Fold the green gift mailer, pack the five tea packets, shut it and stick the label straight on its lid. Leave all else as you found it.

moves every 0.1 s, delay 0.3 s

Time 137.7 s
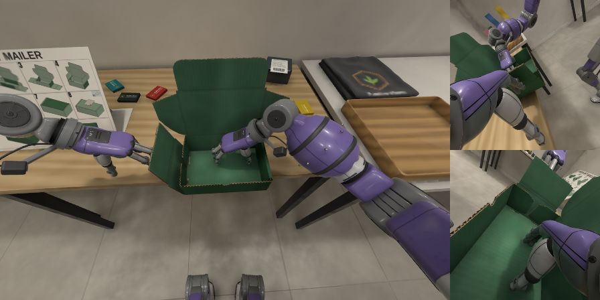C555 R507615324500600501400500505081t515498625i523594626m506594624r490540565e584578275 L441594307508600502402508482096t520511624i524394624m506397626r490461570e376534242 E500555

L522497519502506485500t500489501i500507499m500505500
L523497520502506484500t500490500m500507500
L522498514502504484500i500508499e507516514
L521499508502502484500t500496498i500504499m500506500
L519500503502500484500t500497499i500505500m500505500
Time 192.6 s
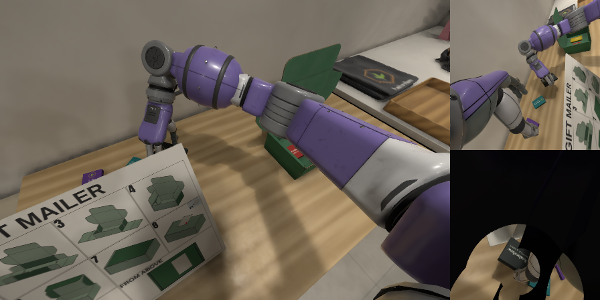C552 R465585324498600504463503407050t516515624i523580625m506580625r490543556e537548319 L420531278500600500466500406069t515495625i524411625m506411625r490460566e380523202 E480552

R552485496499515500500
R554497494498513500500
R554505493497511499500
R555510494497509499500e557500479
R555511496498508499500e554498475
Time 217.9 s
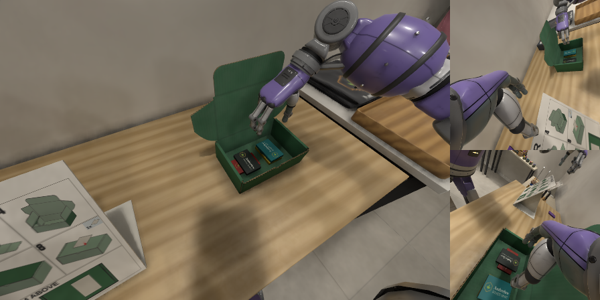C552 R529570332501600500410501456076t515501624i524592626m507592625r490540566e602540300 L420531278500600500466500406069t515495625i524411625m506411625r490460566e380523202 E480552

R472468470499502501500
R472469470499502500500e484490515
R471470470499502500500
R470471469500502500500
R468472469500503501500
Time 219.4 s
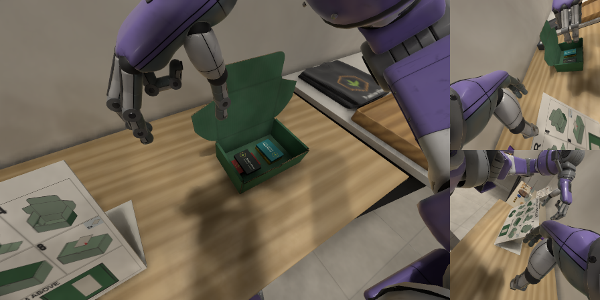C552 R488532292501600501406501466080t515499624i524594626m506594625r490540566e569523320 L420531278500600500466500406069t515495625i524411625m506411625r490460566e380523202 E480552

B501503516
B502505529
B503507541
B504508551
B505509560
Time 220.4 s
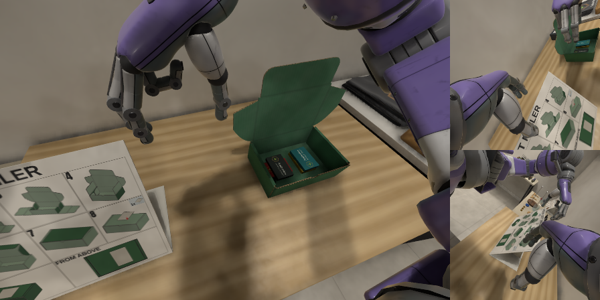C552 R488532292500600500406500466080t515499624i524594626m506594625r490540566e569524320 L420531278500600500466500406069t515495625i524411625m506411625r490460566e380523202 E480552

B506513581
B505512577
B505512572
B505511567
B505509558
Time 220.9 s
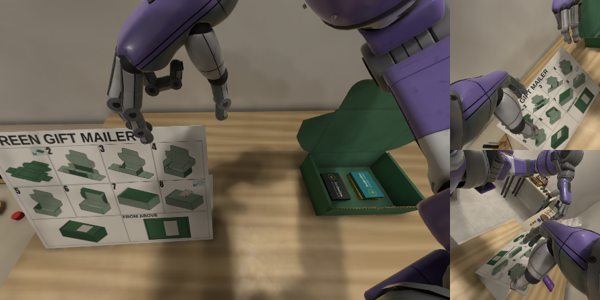C552 R488532292500600500406500466080t515499624i524594626m506594625r490540566e570524320 L420531278500600500466500406069t515495625i524411625m506411625r490460566e380523202 E480552

B504507547
B503506536
B502504524
B501502512
hold
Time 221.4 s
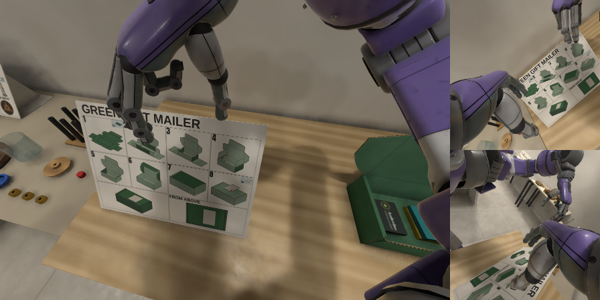C552 R488532292500600500406500466080t515499624i524594626m506594625r490540566e570524320 L420531278500600500466500406069t515495625i524411625m506411625r490460566e380523202 E480552

hold
hold
hold
R481499513500508500500
R464499527500515499500
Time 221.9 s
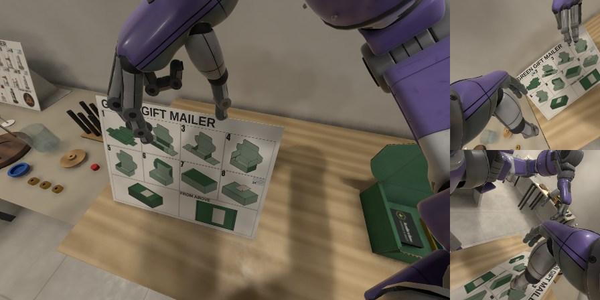C552 R488532292500600500406500466080t515499624i524594626m506594625r490540566e569524320 L420531278500600500466500406069t515495625i524411625m506411625r490460566e380523202 E480552

R460500538500519499500
R467502544500519500500
R478506548501519500500
R484511551501520500500
R488517550501520501500e500503500
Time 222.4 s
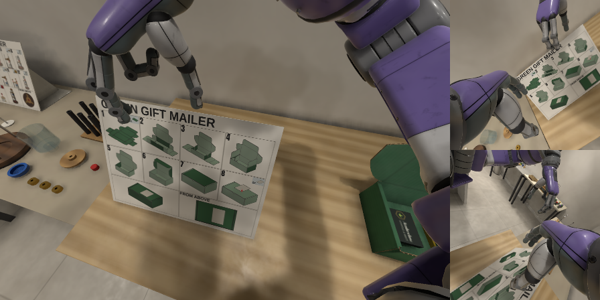C552 R477532301501600499402501482080t515499624i524594626m506594625r490540566e562522322 L420531278500600500466500406069t515495625i524411625m506411625r490460566e380523202 E480552

R491523546502519501500
R495531543502519501500
R497538541501519501500
R499542538501517501500
R501544534502515500500
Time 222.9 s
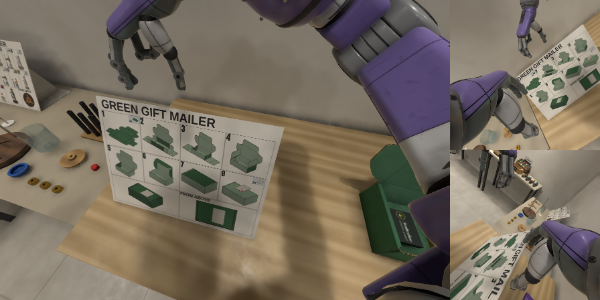C552 R469539325501600500401501516080t515499624i524594626m506594625r490540566e559523322 L420531278500600500466500406069t515495625i524411625m506411625r490460566e380523202 E480552

R503547531501512500500
R504548529501510500500
R507549529501507501500e508521496
R509549530501505501500e506519496
R510547532
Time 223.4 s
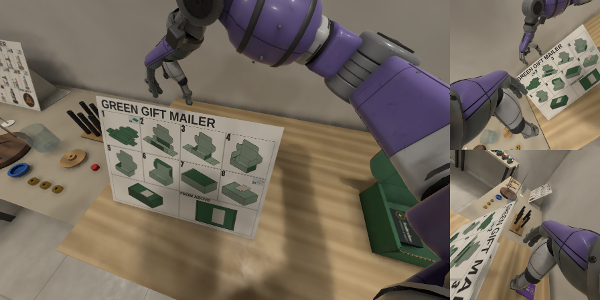C552 R468560344501600501410500543080t515499624i524594626m506594625r490540566e560534322 L420531278500600500466500406069t515495625i524411625m506411625r490460566e380523202 E480552

R510543533500501500500
R511541537500499500500
R513538540500497500500
R514534542500495500500
R515530541500495500500
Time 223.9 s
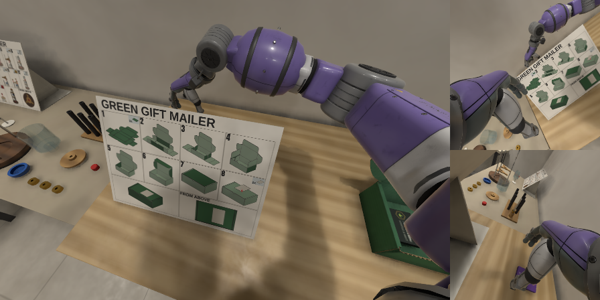C552 R473587362500600500413500550080t515499624i524594626m506594625r490540566e561545320 L420531278500600500466500406069t515495625i524411625m506411625r490460566e380523202 E480552

R509519527
R503506510
R500500501501499500500
hold
R500500500500500500500
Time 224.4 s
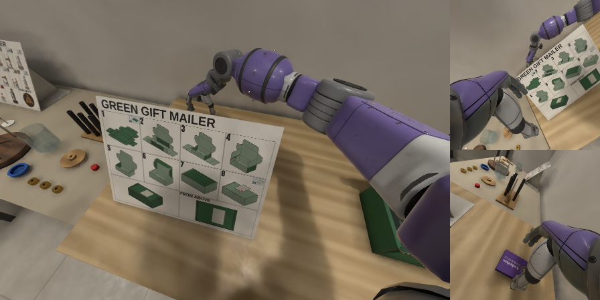C552 R479601379500600499410501544080t515499624i524594626m506594625r490540566e554549319 L420531278500600500466500406069t515495625i524411625m506411625r490460566e380523202 E480552

R500502500
R499516502500498500500
R498531504500497500500
R498535503500497500500
R499528502
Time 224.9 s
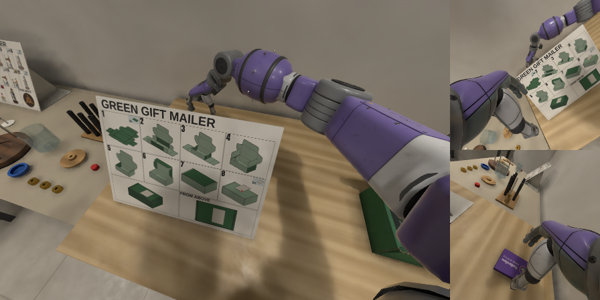C552 R479601380500600500410500543080t515499624i524594626m506594625r490540566e553550319 L420531278500600500466500406069t515495625i524411625m506411625r490460566e380523202 E480552

R500519501
R500511500
R500505500
R500502500
hold
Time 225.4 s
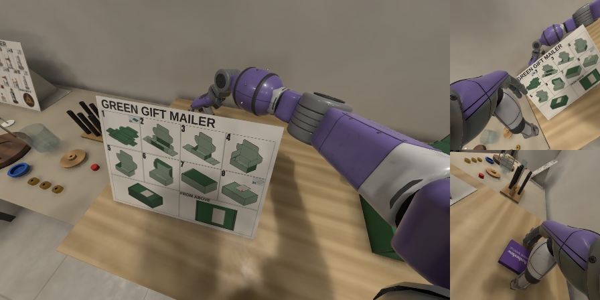C552 R478615381500600500408500540080t515499624i524594626m506594625r490540566e547555317 L420531278500600500466500406069t515495625i524411625m506411625r490460566e380523202 E480552

Rt500503500i500498500m500497500
Rt500508500i500492500m500492500
Rt500512500i500489500m500488500
Rt500512500i500489500m500488500
Rt500511500i500489500m500488500
Rt500511500i500494500m500495500
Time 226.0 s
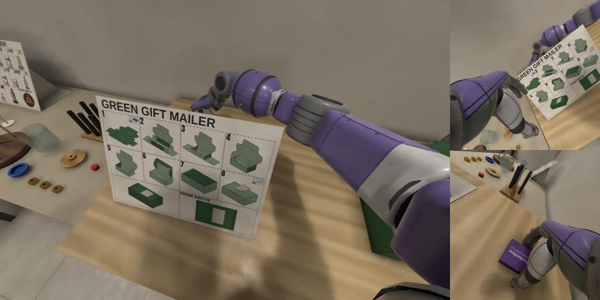C552 R478616381500600500408500540068t515505624i524587626m506588625r490540566e547556317 L420531278500600500466500406069t515495625i524411625m506411625r490460566e380523202 E480552

Ri500495500m500495500
Rt500504500i500498500m500499500
R500501500t501512499i499494499m500495499r500500498
R500495500t501520497i499490498m500491498r500500497
R500485500t501522497m500490498e506491504
R500467501t501523496i499487498m500488497r500500497e510483507
R500456501r500500497
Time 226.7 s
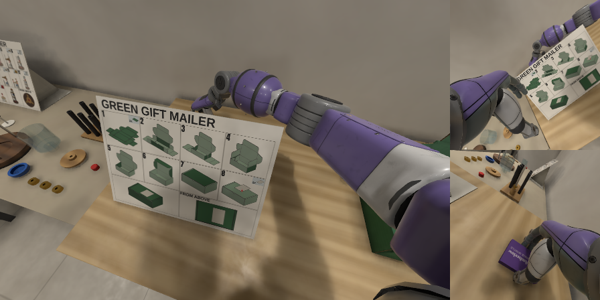C552 R478616381500600500408500540053t515511625i524579626m506579625r490540566e547556317 L420531278500600500466500406069t515495625i524411625m506411625r490460566e380523202 E480552

R500466501t502522496
Rr500501497
R500499500
hold
R501498497r500501497
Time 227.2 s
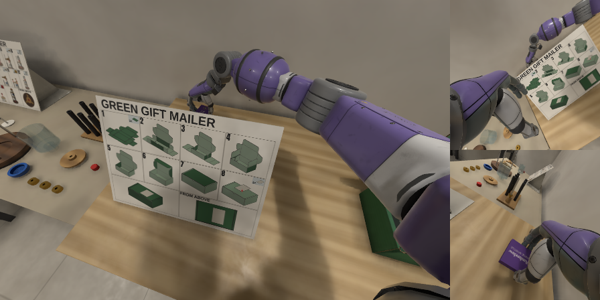C552 R478601381500600500408500540050t515513624i524578625m507578625r490540561e551549320 L420531278500600500466500406069t515495625i524411625m506411625r490460566e380523202 E480552

R505488483500498500500
R510477468500496500500
R513469460500494500500
R513465458499493500500e537487496
R513462463499493500500e532484496
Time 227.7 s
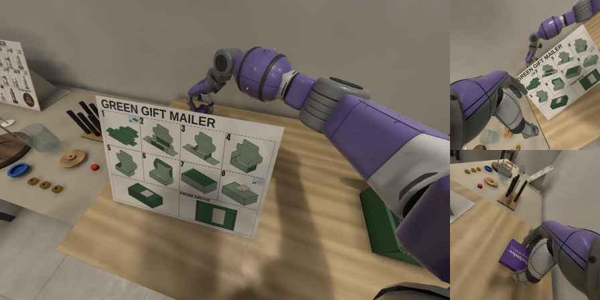C552 R479598377500600500408500538050t515513624i524578625m507578625r490542557e559548319 L420531278500600500466500406069t515495625i524411625m506411625r490460566e380523202 E480552

R514460466499493500500e527483496
R515455469499492500500e523482496
R515453471499491500500e519481496
R515452474499490500500
R514453476499490500500
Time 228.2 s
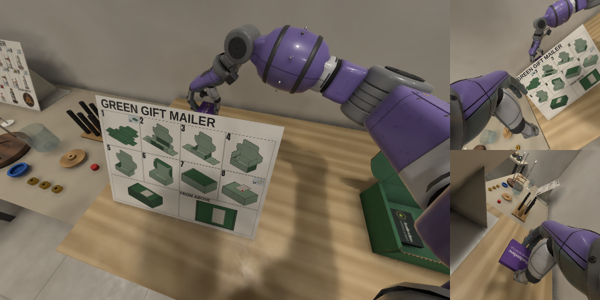C552 R485581359500600501404500529050t515513624i524578625m507578625r490542556e573542317 L420531278500600500466500406069t515495625i524411625m506411625r490460566e380523202 E480552

R513453477499488500500
R511453475500487500500
R507455469500485500500
R503460463499484499500
R499471456499485499500e497486502
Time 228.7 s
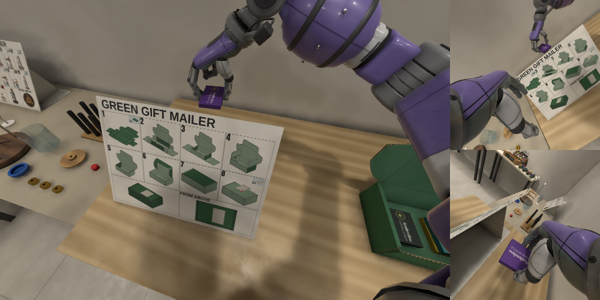C552 R493557346500600500401500512050t515513624i524578625m507578625r490542556e580533316 L420531278500600500466500406069t515495625i524411625m506411625r490460566e380523202 E480552

R495480451499486500500e499490501
R494486447499487500500e498492501
R492490446499489500500e495493502
R491491447499490500500
R492491448499491500500
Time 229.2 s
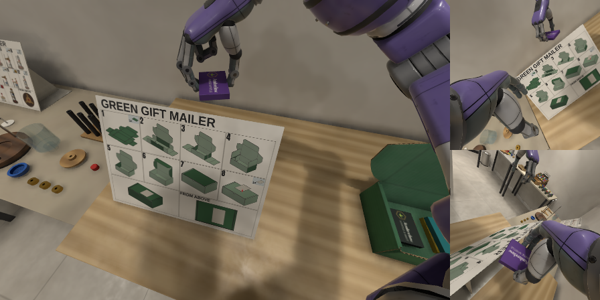C552 R494540326500600501401500486050t515513624i524578625m507578625r490542556e581526316 L420531278500600500466500406069t515495625i524411625m506411625r490460566e380523202 E480552

R493489449499492500500
R494489450499493500500
R497493469
R499497489
hold
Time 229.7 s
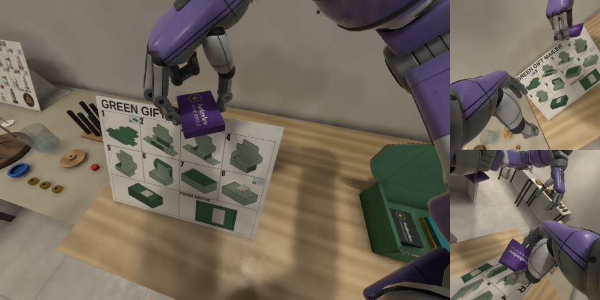C552 R490534296500600500405500468050t515513624i524578625m507578625r490542556e574521318 L420531278500600500466500406069t515495625i524411625m506411625r490460566e380523202 E480552

R500500501
R500501500500499500500
R500500500 B499498498
B498495495
B496491491
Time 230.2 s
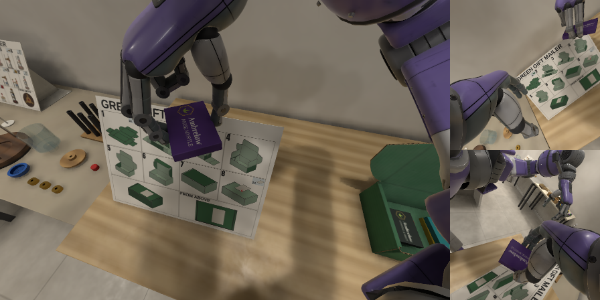C552 R490533290500600500406500466050t515513624i524578625m507578625r490542556e573520319 L420531278500600500466500406069t515495625i524411625m506411625r490460566e380523202 E480552

B495487488
B493483484
B492480481
B491478478
B489475475
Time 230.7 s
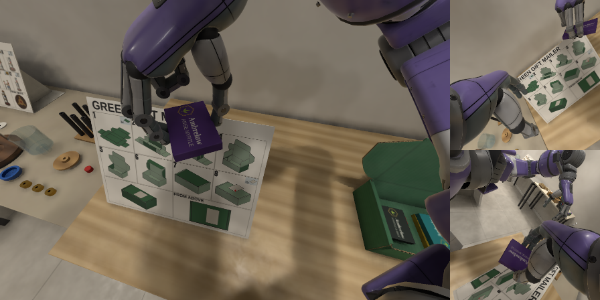C552 R490533290500600500406500465050t515513624i524578625m507578625r490542556e573520319 L420531278500600500466500406069t515495625i524411625m506411625r490460566e380523202 E480552

B488471472
B486468469
B486467468
B485465466
B484463464
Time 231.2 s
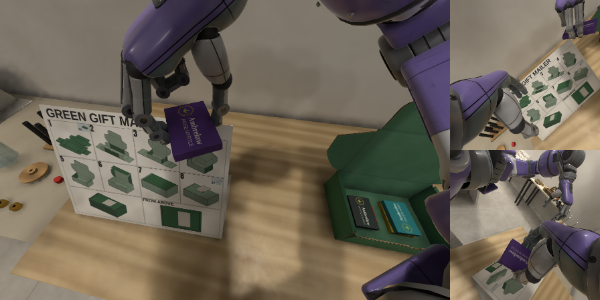C552 R490533290500600500406500465050t515513624i524578625m507578625r490542556e577520318 L420531278500600500466500406069t515495625i524411625m506411625r490460566e382523203 E480552

B483461462
B483461461
Rt503523496m499489497r500501499 B482460460
B482460461
B483460461
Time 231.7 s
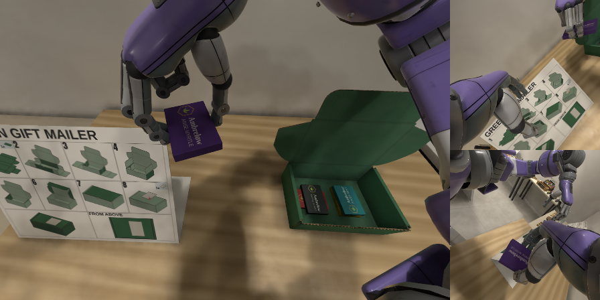C552 R490533290500600500406500465050t515513624i524578625m507578625r490542556e573520319 L420531278500600500466500406069t515495625i524411625m506411625r490460566e380523202 E480552

B483461462
B483461462
B483462463
B484464464
B485465465
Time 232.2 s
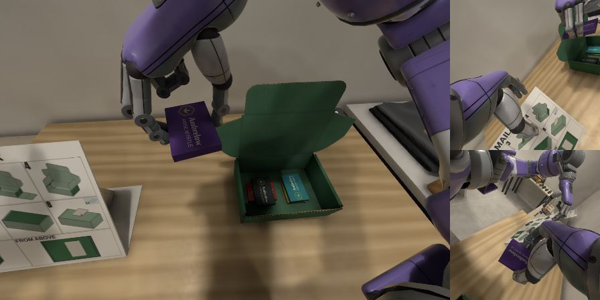C552 R490533290500600500406500465050t516513624i524578625m506577625r490543555e573520319 L420531278500600500466500406069t515495625i524411625m506411625r490460566e380523202 E480552

Rt500523497 B486468468
B487470471
B488473473
B490475476
B491478478
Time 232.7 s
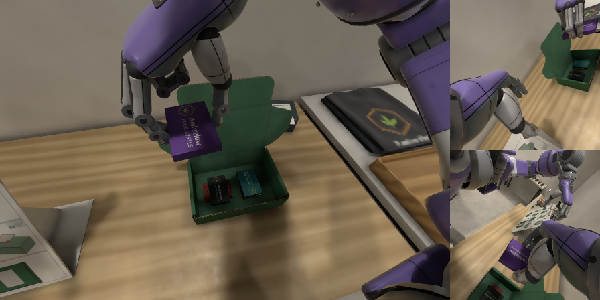C552 R490533290500600500406500465050t516513624i524578625m506577625r490543555e576520318 L420531278500600500466500406069t515495625i524411625m506411625r490460566e382523203 E480552

B493481482
B494485486
B495489490
B497493493
hold
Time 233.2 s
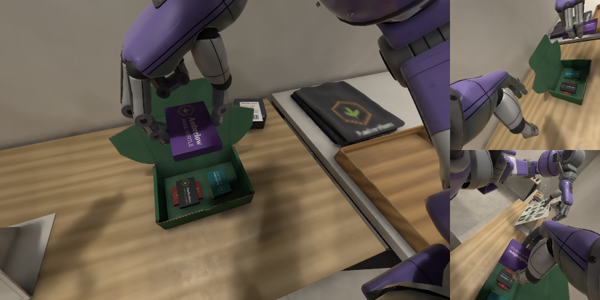C552 R490533290500600500406500465050t515512625i524577625m506577625r490543555e573520319 L420531278500600500466500406069t515495625i524411625m506411625r490460566e380523202 E480552

hold
hold
hold
hold
hold
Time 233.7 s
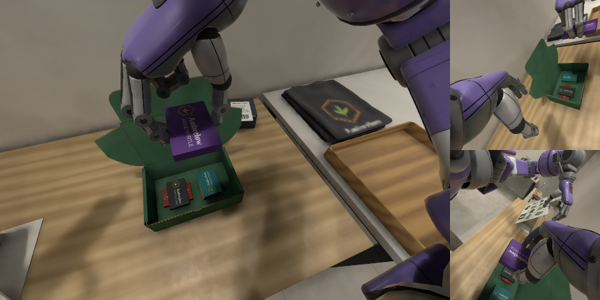C552 R490533290500600500406500465050t515512625i524577625m506577625r490543555e573520319 L420531278500600500466500406069t515495625i524411625m506411625r490460566e380523202 E480552

hold
hold
E512506
E537518
E564532
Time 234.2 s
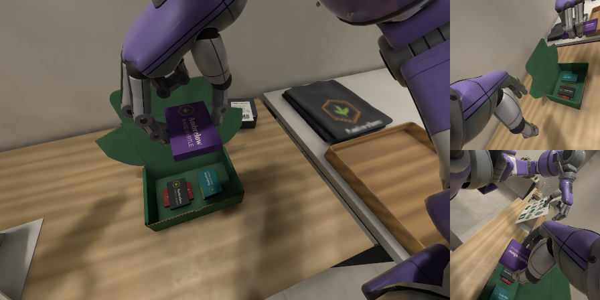C552 R490533290500600500406500465050t515512625i524577625m506577625r490543555e573520319 L420531278500600500466500406069t515495625i524411625m506411625r490460566e380523202 E480552

E578539
E568534
hold
hold
hold
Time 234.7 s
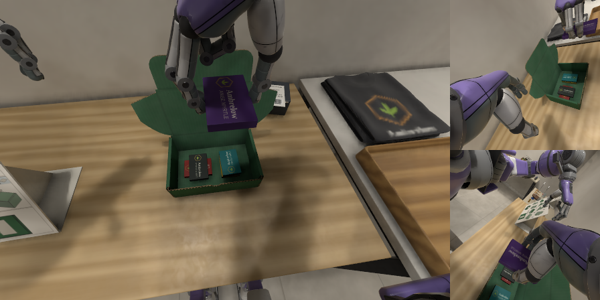C559 R503531293500600500401500489050t515512625i524577625m506577625r490543555e592519301 L433529298500600500445500417069t515495625i524411625m506411625r490460566e376521234 E494559

hold
hold
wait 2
R502521508
R505543515
R507556519
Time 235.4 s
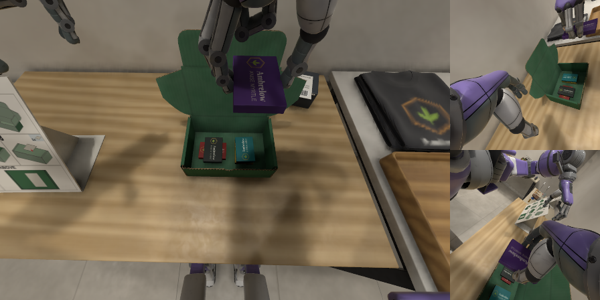C562 R510530294500600500400500500050t515512625i524577625m506577625r490543555e598518292 L440528306500600500436500423069t515495625i524411625m506411625r490460566e376520248 E500562

R507554519500501500500
R506555519e510527487
R506555519501501500500
R506555520
R506556520
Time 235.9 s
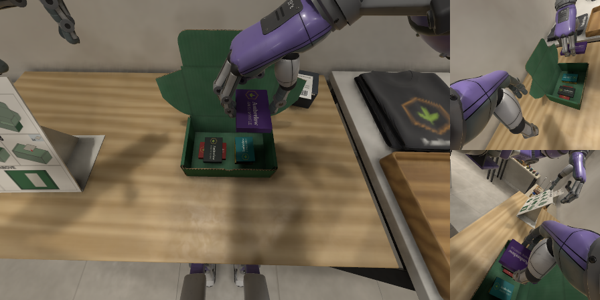C562 R512556303500600499400500500050t515512625i524577625m506577625r490543555e603533287 L440528306500600500436500423069t515495625i524411625m506411625r490460566e376520248 E500562

R506555520t500523496i500489499m500489498
R506555518
R504550511501501500500e499518493
R501546504e499516493
R500540501e498515494
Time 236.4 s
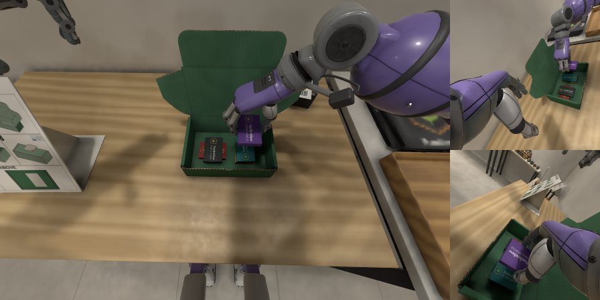C562 R515582312500600500400500501050t515513625i524578625m506578625r490543555e604544282 L440529306500600500436500423069t515495625i524411625m506411625r490460566e376520248 E500562

R499535500t503523496e496514496
R499526500
R499517500t502517498i499492499m499491498
R499508500t500506500i500497500m500497500
Rt499499500i500501500m500501500
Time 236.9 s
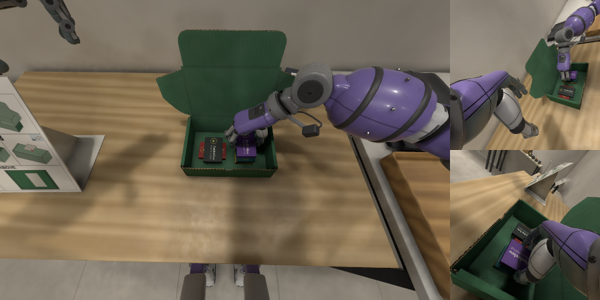C562 R515604314500600500400500502050t514513624i525578626m506578625r490543555e603554279 L440528306500600500436500423069t515495625i524411625m506411625r490460566e376520248 E500562

Rt499499500
Rt499499500i500502500m500502500
Rt500499500i500502500m500503500
Rt500495500i500507500m500506500r500499502
Rt501493500i500509500m500509500r500499505
Rt501495500i499508500m500507500r500499505
Rt501498500r500499505
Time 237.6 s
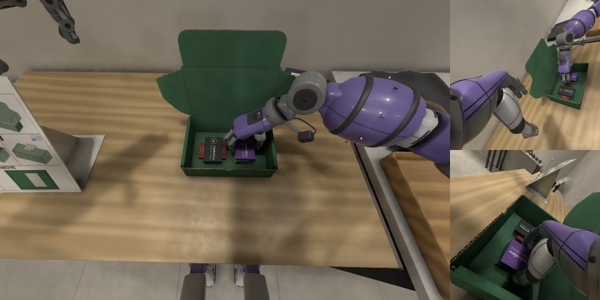C562 R515606314500600500400500502056t514510625i525580626m506580625r490543555e603555279 L440528306500600500436500423069t515495625i524411625m506411625r490460566e376520248 E500562

Ri499501500r500499505
Rt500501500r500499505
R500497500r500499504
R500484500
R500470500
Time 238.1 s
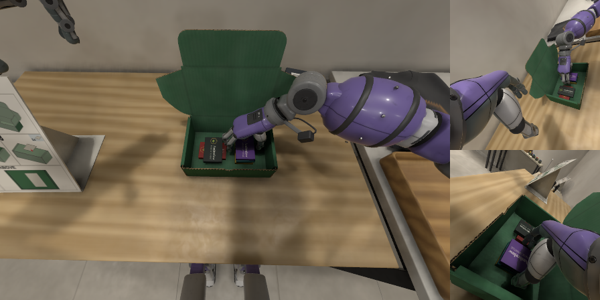C562 R515606314500600500400500502070t515504625i524589626m507589625r490541562e603555279 L440528306500600500436500423069t515495625i524411625m506411625r490460566e376520248 E500562

R500461500
R500463500
R501476500
hold
hold
